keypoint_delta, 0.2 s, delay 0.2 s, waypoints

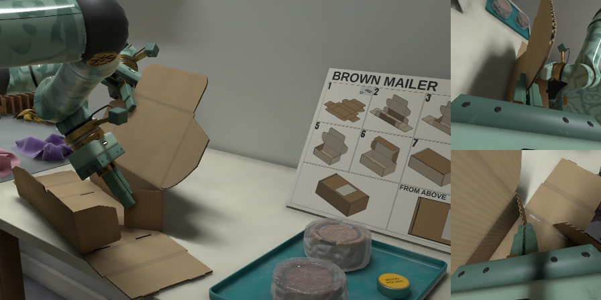R -172 355 891, 54 83 -13, -16 -5 -99, 2. L -191 230 1100, 30 43 -85, -68 -53 -51, 3. Base. Camera 1196, 0 28 96, 100 0 0

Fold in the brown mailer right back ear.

R511504531494496460487496471 L500500500505500502498496497 B500499499
